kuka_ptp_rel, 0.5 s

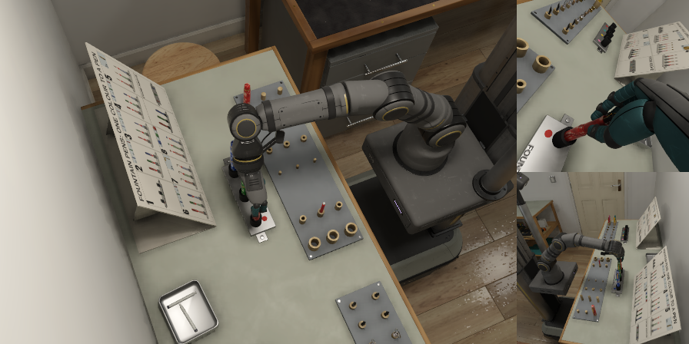R joints 4 37 -6 58 41 85 -91, 560 45 966, 0 1 -100, 21 98 1, 3, tips 13 31 104, 18 49 105, 3 45 105. Torso joints 434. Base. Camera 776 476 2148, -19 -39 -90, -92 38 3

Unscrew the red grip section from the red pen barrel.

PTP_REL {A1 -0.04, A2 0.03, A3 0.02, A4 0.11, A5 0.00, A6 -0.13, A7 -0.05}
GRIP(12.5)
SET_thumb({thumb_x -0.1, thumb_y -13.8, thumb_z 3.2})
SET_index({index_x 1.2, index_y 11.9, index_z 2.3})
SET_middle({middle_x -0.7, middle_y 9.9, middle_z 1.6})
